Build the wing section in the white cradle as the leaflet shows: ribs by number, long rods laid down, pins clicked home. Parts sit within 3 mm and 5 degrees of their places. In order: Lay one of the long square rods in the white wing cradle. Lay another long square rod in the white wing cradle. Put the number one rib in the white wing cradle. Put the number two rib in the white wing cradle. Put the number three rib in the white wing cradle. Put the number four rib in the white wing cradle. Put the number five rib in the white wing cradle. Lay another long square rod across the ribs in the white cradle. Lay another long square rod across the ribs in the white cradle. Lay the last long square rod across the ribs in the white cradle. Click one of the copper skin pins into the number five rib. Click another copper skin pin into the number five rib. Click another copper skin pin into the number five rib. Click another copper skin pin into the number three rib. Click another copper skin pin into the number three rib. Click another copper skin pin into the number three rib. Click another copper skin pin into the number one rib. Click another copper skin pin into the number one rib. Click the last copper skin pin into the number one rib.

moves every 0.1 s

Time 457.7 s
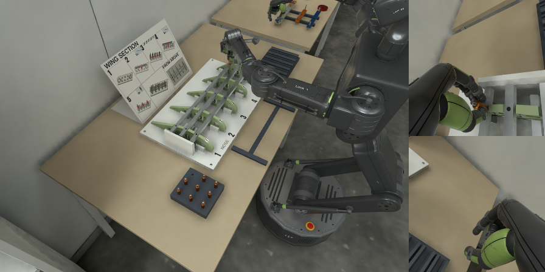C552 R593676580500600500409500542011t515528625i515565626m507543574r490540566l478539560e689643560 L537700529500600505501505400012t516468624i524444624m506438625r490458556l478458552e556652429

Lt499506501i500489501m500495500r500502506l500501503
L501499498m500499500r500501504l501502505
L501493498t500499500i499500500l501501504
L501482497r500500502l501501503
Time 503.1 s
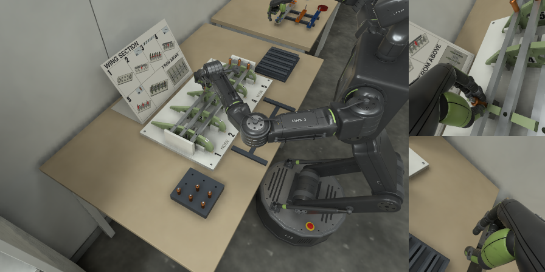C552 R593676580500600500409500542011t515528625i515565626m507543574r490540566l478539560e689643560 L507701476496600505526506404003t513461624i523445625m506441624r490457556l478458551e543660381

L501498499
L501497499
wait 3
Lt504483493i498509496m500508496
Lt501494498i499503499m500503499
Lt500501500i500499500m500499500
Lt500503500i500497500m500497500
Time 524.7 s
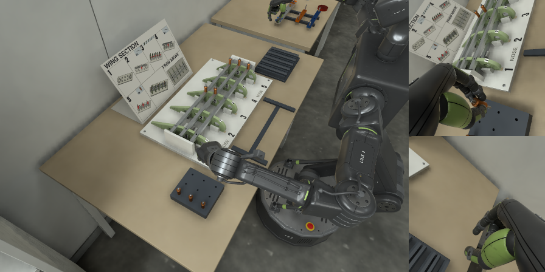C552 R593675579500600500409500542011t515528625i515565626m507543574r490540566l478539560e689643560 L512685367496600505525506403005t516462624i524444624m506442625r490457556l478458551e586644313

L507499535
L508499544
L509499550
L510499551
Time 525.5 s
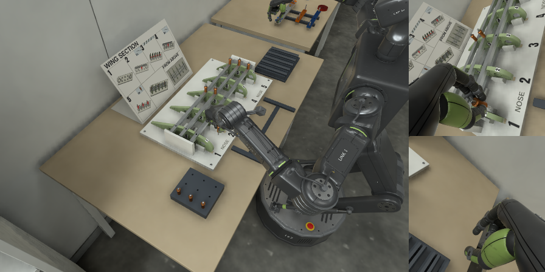C552 R593676580500600500409500542011t515528625i515565626m507543574r490540566l478539560e689643560 L518685408496600504525505403005t516462624i524444624m506442625r490457556l478458551e572651322

L510499551
L510499550501499500500
L510499551
L510499551
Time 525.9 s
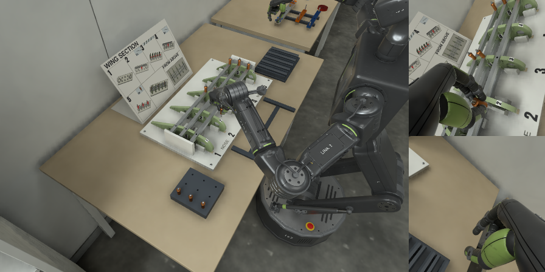C552 R593676580500600500409500542011t515528625i515565626m507543574r490540566l478539560e689643560 L522685430496600505526506404005t516462624i524444624m506442625r490457556l478458551e560656335

L510499550
L510499550e477502541
L510499549
L509499547
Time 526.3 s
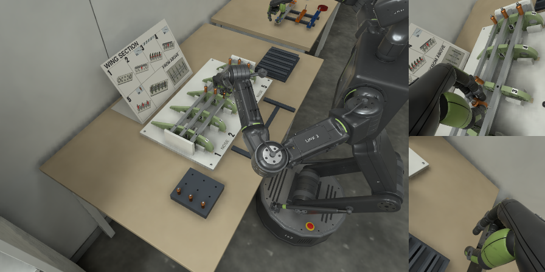C552 R593676580500600500409500542011t515528625i515565626m507543574r490540566l478539560e689643560 L526685452496600504526505404005t516462624i524444624m506442625r490457556l478458551e550658352

L508501540i499505499m500506498
L506503532
L504509518t499491497m500506497
L503512507
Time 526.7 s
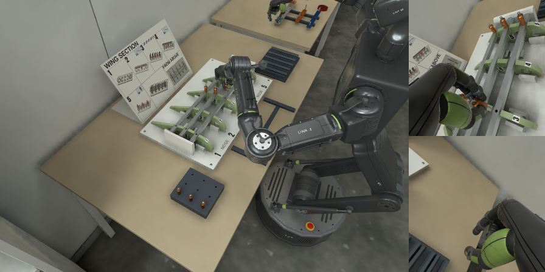C552 R593676580500600500409500542011t515528625i515565626m507543574r490540566l478539560e689643560 L528687464496600504526505404004t515463624i524445625m506442625r490457556l478458551e546660365

L501509500t499492498i499503499m500505498r500499500
hold
Lt500492498
hold
hold
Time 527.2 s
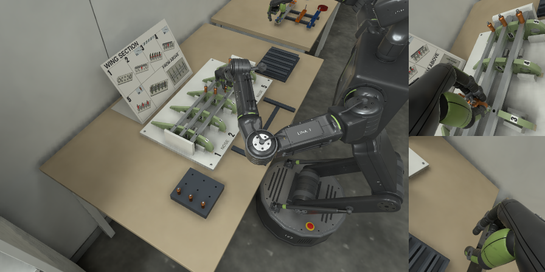C552 R593676580500600500409500542011t515528625i515565626m507543574r490540566l478539560e689643560 L528689464495600505526506404005t515463624i524445625m506442625r490457556l478458551e546661365

hold
L500499498
L500499497
hold
hold
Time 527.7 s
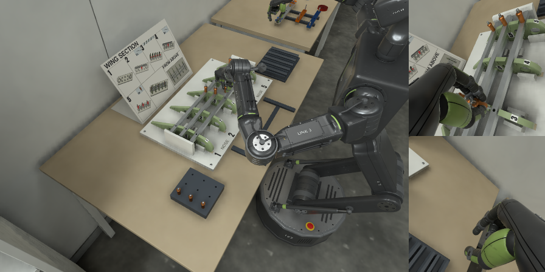C552 R593676580500600500409500542011t515528625i515565626m507543574r490540566l478539560e689643560 L528689464495600505526506404005t515463624i524445625m506442625r490457556l478458551e546661364

hold
L500504499500500499500
L499508499499500499500
L499509499
L500507499
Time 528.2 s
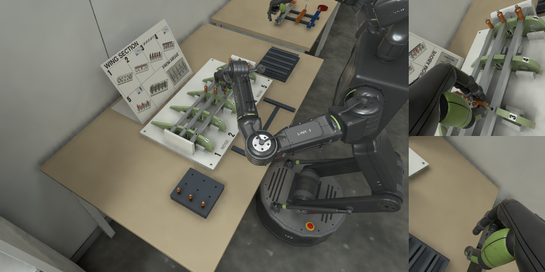C552 R593676580500600500409500542011t515528625i515565626m507543574r490540566l478539560e689643560 L528692464496600504526505404005t515463624i524445625m506442625r490457556l478458551e546662365

L501506498
L501506498
hold
hold
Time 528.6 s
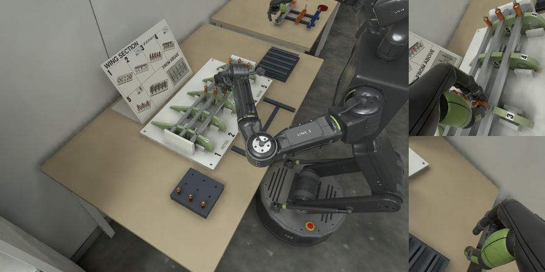C552 R593676580500600500409500542011t515528625i515565626m507543574r490540566l478539560e689643560 L528695464496600504526505404005t515463624i524445625m506442625r490457556l478458551e547663364

Lt501491497i499504498m500506497
Lt501489496i499505498
L500501499t502485494i498506497m499508496
L500503499t502478491i498510496m499511494l500500501
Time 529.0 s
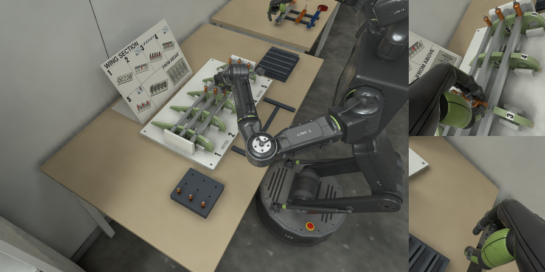C552 R593676580500600500409500542011t515528625i515565626m507543574r490540566l478539560e689643560 L528695464496600504526505404003t515462624i523445624m506442625r490457556l478458551e547663364

L501505499t502478491m499512494
L501507498
L500508499i497510496
L500509499m500512494
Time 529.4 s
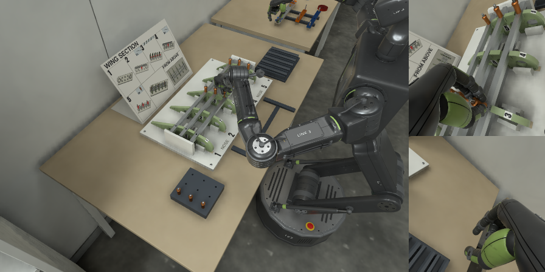C552 R593676580500600500409500542011t515528625i515565626m507543574r490540566l478539560e689643560 L528697464496600504526505404002t516461624i523446624m505443625r490457556l478458551e547664364

L500511498
L500513498
L499512498
L500509498
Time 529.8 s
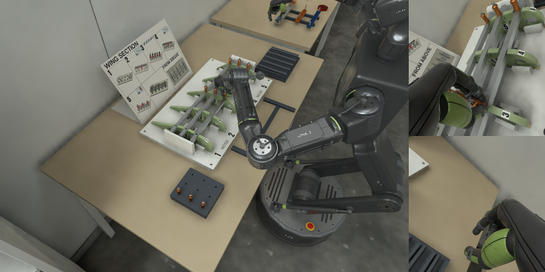C552 R593675580500600500409500542011t515528625i515565626m507543574r490540566l478539560e689643560 L528699464496600505526506404002t516461624i523446624m505443624r490457556l478458551e547666364

hold
hold
L499505499
L499501498
L499499499
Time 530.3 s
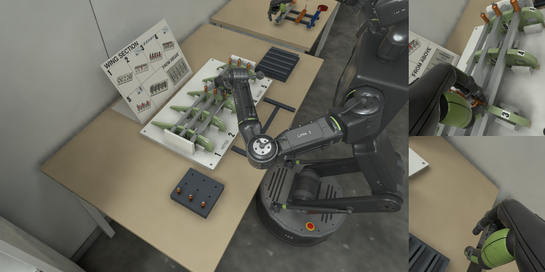C552 R593676580500600500409500542011t515528625i515565626m507543574r490540566l478539560e689643560 L528699464496600504526505404002t516461624i523446624m505442625r490457556l478458551e547665364

L499498499
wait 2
Lt500489496i499505498m500506497
Lt500501500i500501500m500501500
Lt500502500i500498500m500498500
Lt500504500i500496500m500496500
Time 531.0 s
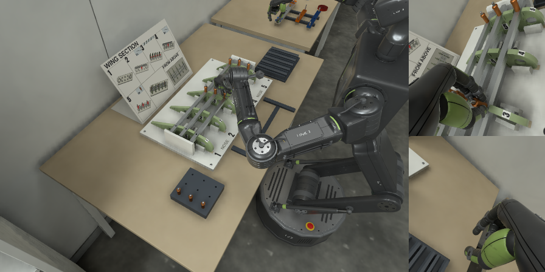C552 R593676580500600500409500542011t515528625i515565626m507543574r490540566l478539560e689643560 L528699464496600504526505404005t516463624i523445625m505442625r490457556l478458551e547665364

Lt500509500i501490500m500491500r500501502l500500501
Lt499511500i500488500m500490500r500502505l500500503
Lt499507500m501495500r500501504l500501504
Li500497500r500503504l501502506
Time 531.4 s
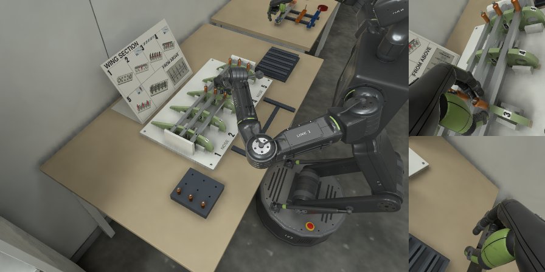C552 R593676580500600500409500542011t515528625i515565626m507543574r490540566l478539560e689643560 L527699464496600504526505404026t515473624i524433624m506432625r490458560l478459554e547665364

L501492498i500500501r500502504l501502504e499494499
L501481498i500501501l501501503e497488501
L497474490r500500502
L491474475r500500502l500500501
